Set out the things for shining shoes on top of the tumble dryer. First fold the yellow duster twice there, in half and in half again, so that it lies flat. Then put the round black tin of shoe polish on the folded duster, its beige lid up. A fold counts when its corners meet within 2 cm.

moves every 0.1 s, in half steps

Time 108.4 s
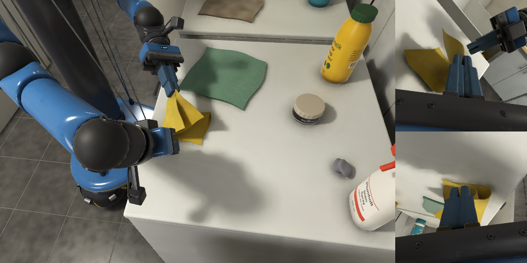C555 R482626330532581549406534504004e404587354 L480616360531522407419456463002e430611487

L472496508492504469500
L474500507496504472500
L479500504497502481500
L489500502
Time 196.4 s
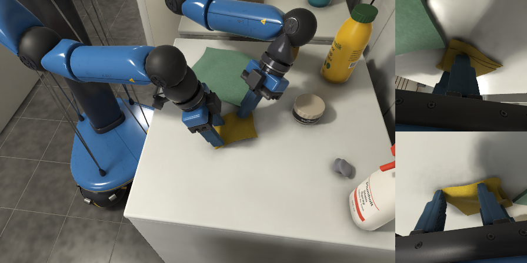C555 R508635344543590497508500600049e409593375 L522635356455584469557500418000e487592425

R499492498 L501494502
R494476499 L503478501
R487458501 L509458492
R475450502 L513444487
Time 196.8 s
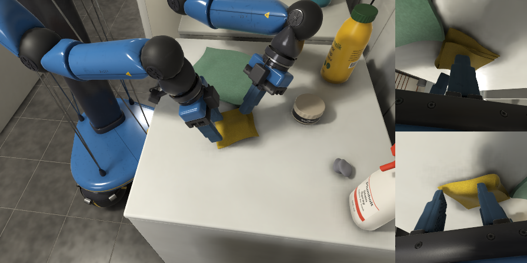C555 R506631343542591497508500600049e409593375 L523630356455584469557501418000e488591424

R471452502 L513444487
R475460502 L511454488
R487478501 L507474493
R496494500
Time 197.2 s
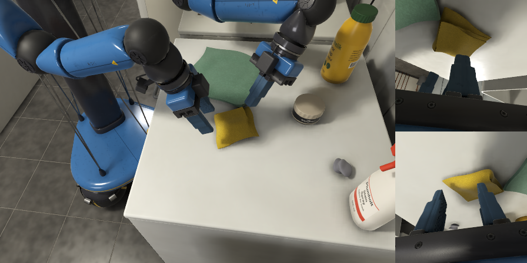C555 R501622344542591497508500600049e407595375 L525620353455584470557501418000e491587421

hold
R500500500
R503502501500498500500
R523512509500486500500
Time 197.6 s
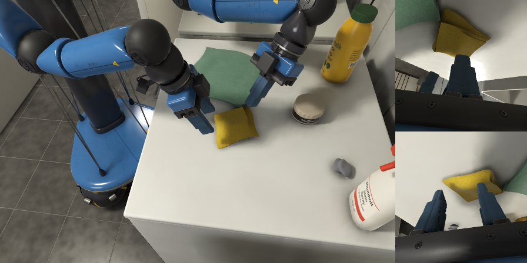C555 R502623344542591498506500600049e407595375 L525621353455584469557501418000e491587421

R541524516500474500500
R539532516500468500500
R527534513500470500500
R524530511500482500500
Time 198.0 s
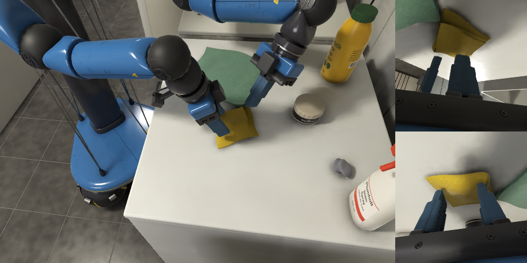C555 R510630347541591507484500599049e412590374 L526621353455584469557501418000e491587421

R524522511
R522518512
R521514510
R518512505
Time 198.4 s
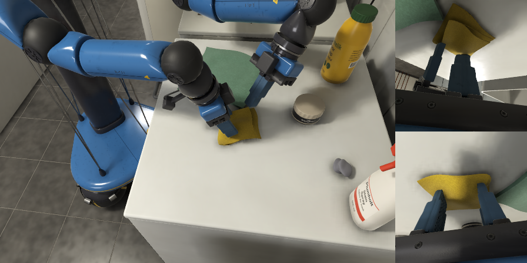C555 R515634350541591507483500599049e416587374 L525621353455584469557500418000e491587421

R512510504
R507508503
R501510502
R495510496
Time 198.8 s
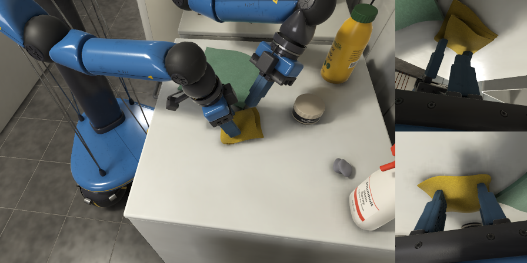C555 R516635350542591507484500599049e417586374 L525620353455584469557500418000e491587421

R489510490
R482510483
R478508476
R478508476
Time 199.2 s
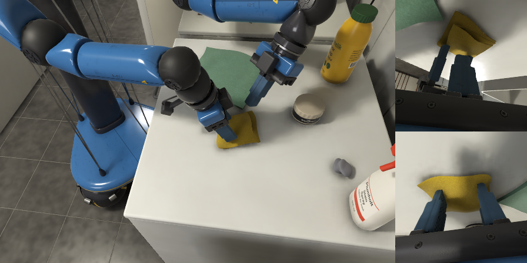C555 R513635346542591506483501599049e415587373 L526621354455584469557500418000e491587421

R480510480
R485510488
R488506493
R493496497
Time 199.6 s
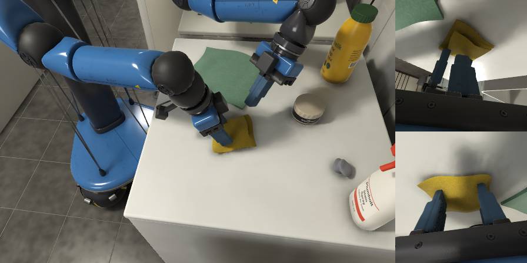C555 R511635344542591507483501599049e413589372 L525621353455584469557500418000e491587421

R493480497
R482456495
R470444491
R477462493
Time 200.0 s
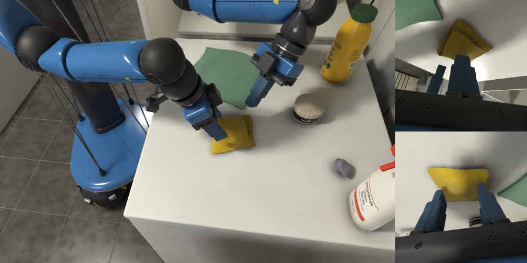C555 R507626342542591507484500599049e412590371 L526621353455584469557501418000e491587421

hold
hold
hold
R496486486 L514500500500490500510
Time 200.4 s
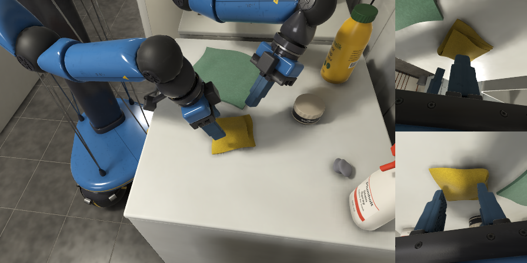C555 R506625342541591507483500599049e411590371 L526621353455584469558501418000e491587421

R489472471 L529498501500476500522
R481464455 L540496503502466499500
R477466441 L547496503503458498535
R474472429 L550496501502456499500
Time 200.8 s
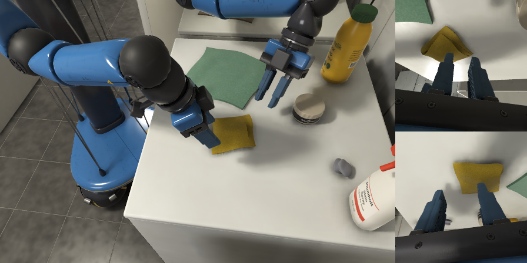C555 R502618331542591507484500599049e411588366 L535620354466585459578501437032e493588424

R470482427 L552498503502456499523
R469486425 L552498503503456498500
R470486427 L550496504503456498512
R476490440 L550496504502454499500
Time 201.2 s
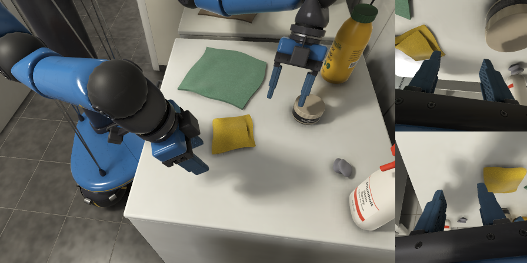C555 R496615316541591507483500599049e410584357 L545620354480586453593501463060e493588426

R483492459 L551498505502454499513
R492496479 L552496507502456499500
L552496507502456499514
L552496507503456498500
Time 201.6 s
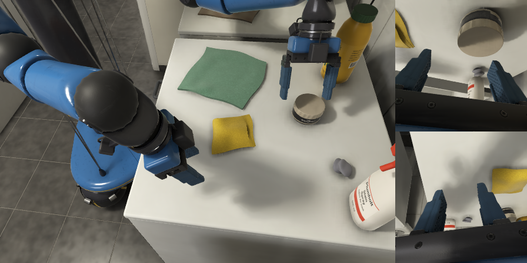C555 R494614310541591507483500599049e410582354 L558619356499587450600501501087e494589428

L551498505503458498508
L544498505502464499500
L532498506502474499500
L517498504502486499500
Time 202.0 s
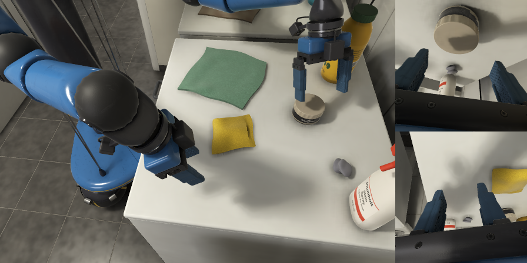C555 R494614310541591507484500599049e410582354 L567619357511588453597501524094e495587427

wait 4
R498498501
hold
hold
hold
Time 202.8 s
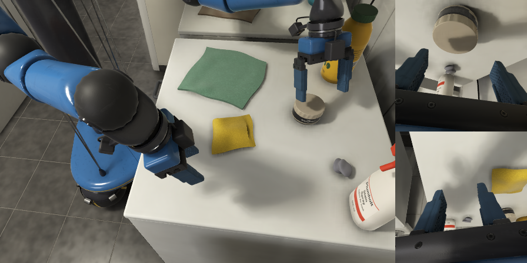C555 R494614310541591507484500599049e409582354 L567619357512588453597500525094e495587427

L489518498
L478536495
L482546497
L492548498
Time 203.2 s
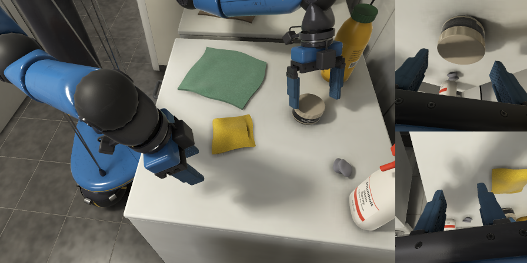C555 R494614310541591507484500599049e409582354 L564625356512588453597500525094e492590428

L497546499
L498538501
L498522501
hold
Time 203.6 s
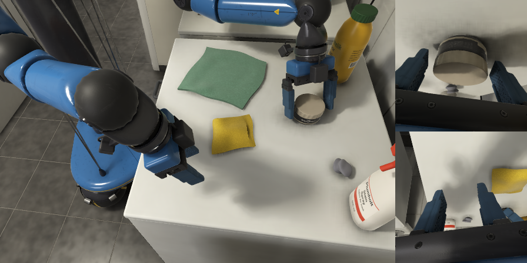C555 R494614310541591507484500599049e409582354 L563634356512588453597500525094e491592429

L500500500
L500500500499500498472
hold
hold
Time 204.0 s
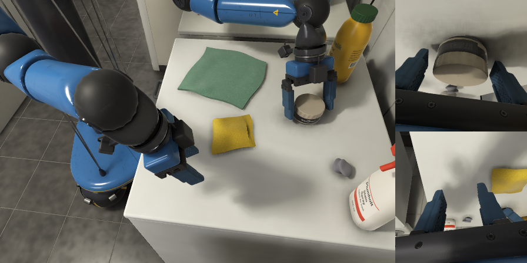C555 R494614310541591507484500599049e409582354 L564634356512587453597500525094e491592429

hold
hold
hold
hold
hold
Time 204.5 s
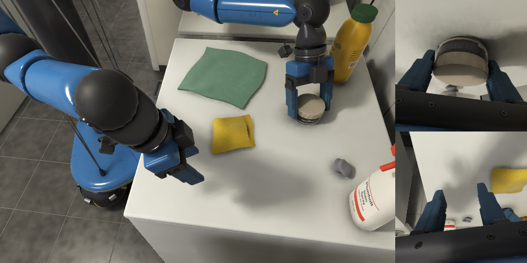C555 R494614310541591507484500599049e409582354 L564634356512587453597500525076e491592429

L493476500
L482452497
L463442490500506500500
L442444487501516502500
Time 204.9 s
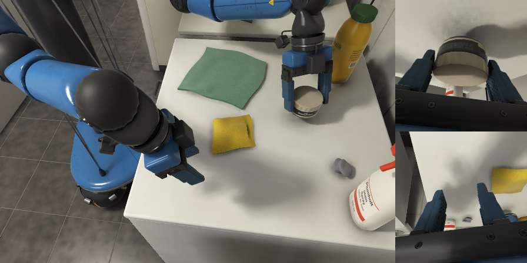C555 R494614310541591507484500599049e409582354 L558624355511587453598500522076e489593428

L423460483501526502500
L409480480500532500500
L402492480500536500500
L402496480498538501500
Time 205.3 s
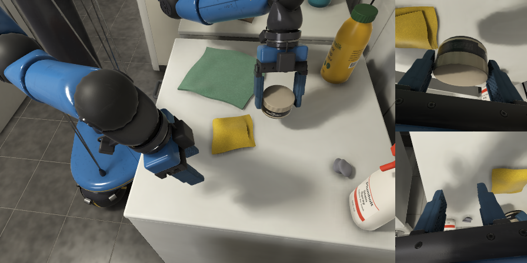C555 R494614310541591507484500599049e409582354 L538620351499588452600499498076e483597428

L403496479498536501500
L405498482501534502500
L414504484501526502500
L428510484500518500500
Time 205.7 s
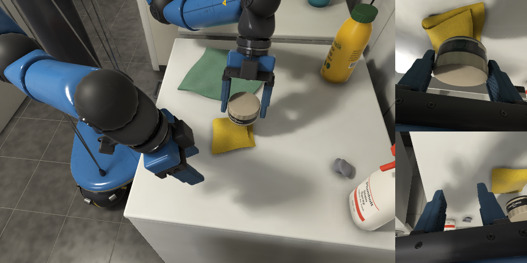C555 R494614310541591507483500599049e409582354 L519621346488588453597500476076e476600427

L442514487
L457514492
L476510496
hold
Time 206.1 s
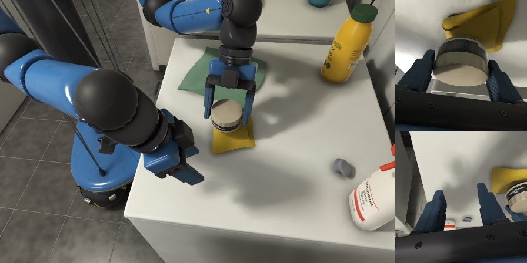C555 R494614310541591507484500599049e409582354 L511623345488588453596500474076e470602428

hold
hold
L498508504
L497520507
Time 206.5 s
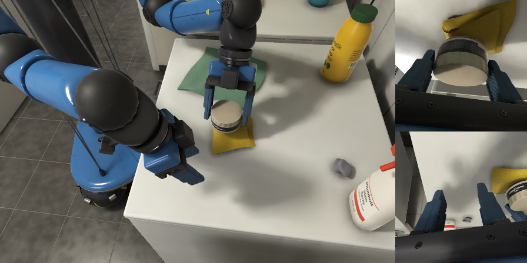C555 R494614310541591507484500599049e409582354 L511625345487588453596500474076e470603428

L499522506
L502518503
L505516504
L507514503
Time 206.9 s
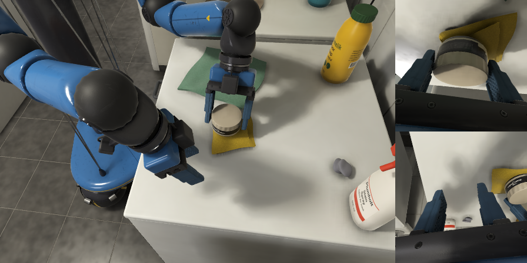C555 R494614310541591507484500599049e409582354 L511629346487588453596500474076e469604430

L507512500
L507510500
L506510501
L506510501
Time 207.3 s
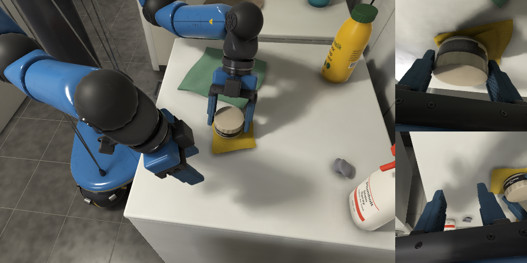C555 R494614310541591507484500599049e409582354 L513631346487588453596500474076e470604430

hold
hold
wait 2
L502500503
L503500505
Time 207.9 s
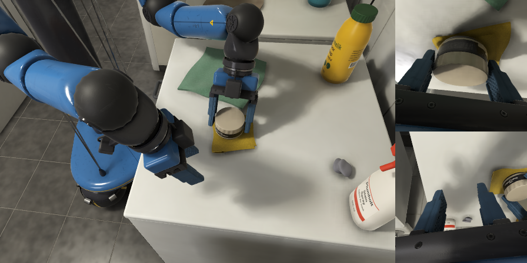C555 R494614310541591507484500599049e409582354 L513632346487588453596500474076e470604431

L506500506
L506500506
L506500506
L504500507
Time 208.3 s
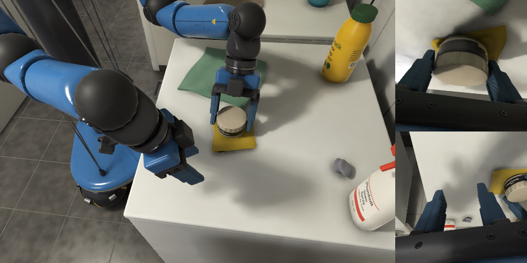C555 R494614310541591507484500599049e409582354 L515632347487587453596500474076e470604431

L503500505
hold
hold
L496498493
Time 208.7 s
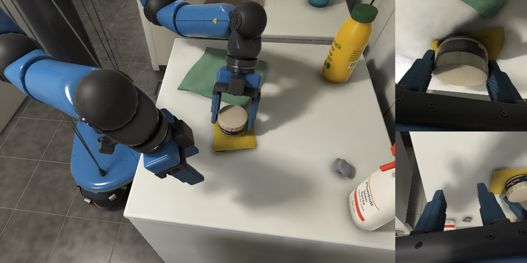C555 R494614310541591507484500599049e409582354 L515632348487587453596500474076e470604431

L492498488
L491500487
L494502490500500500518
L497502495
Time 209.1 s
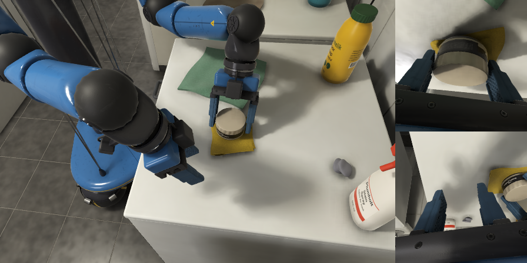C555 R494614310541591507484500599049e409582354 L514633345487588453596500474076e470603430

L499502498
hold
hold
hold
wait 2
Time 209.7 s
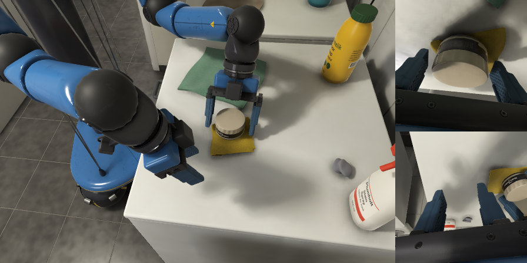C555 R494614310541591507484500599049e409582354 L514633345487588454596500474094e470603430

L501476502
L501452502500500500490
L506444498500502500500
L509452492500502500473
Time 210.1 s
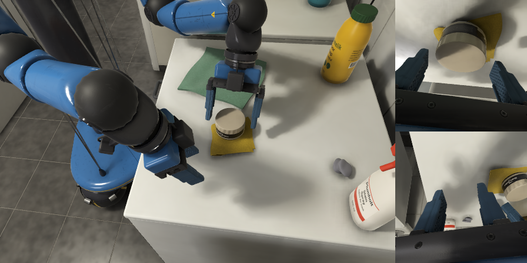C555 R494614310541591507484500599049e409582354 L514625345487588454596500473094e472602428

L515472483500504500500
L518492476503504501466
L519500474502504499500
L519502474502504499477
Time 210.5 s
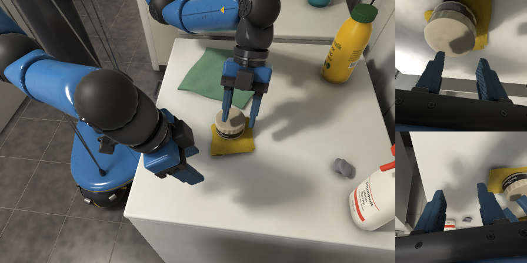C555 R494614310541591507484500599049e409582354 L517621341486588455596500471049e476597423

L519504474502504499500
L519502474502504499479
L519502474502504499500
L519506474502504499483
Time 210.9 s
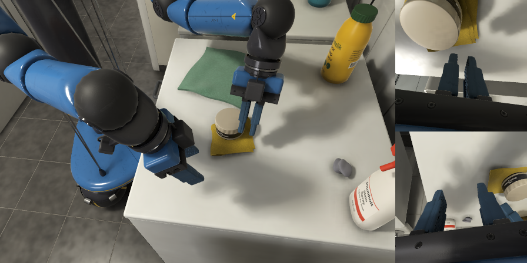C555 R494614310541591507484500599049e409582354 L522622335485589457594500467014e480592418

L518522472500504500500
L513536473500504500500
L509542480
L504540488
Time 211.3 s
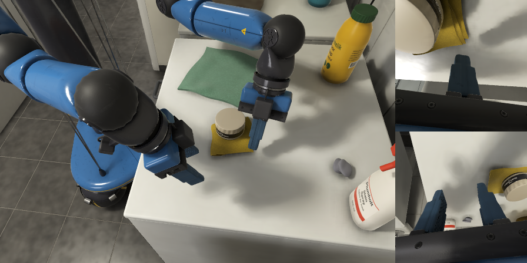C555 R494614310541591507484500599049e409582354 L526629329483589458594501465000e483588414

L501524494
hold
L500500500
hold
L498502501
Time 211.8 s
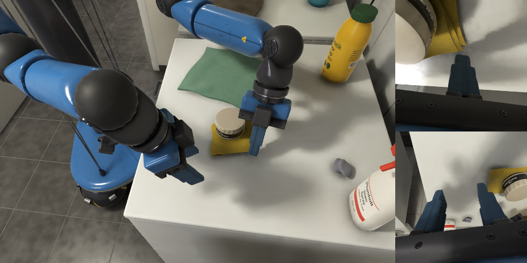C555 R494614310541591507484500599049e409582354 L526633328484589458594500465000e483587413

L498508504
L495514508
L497514507
L499512506
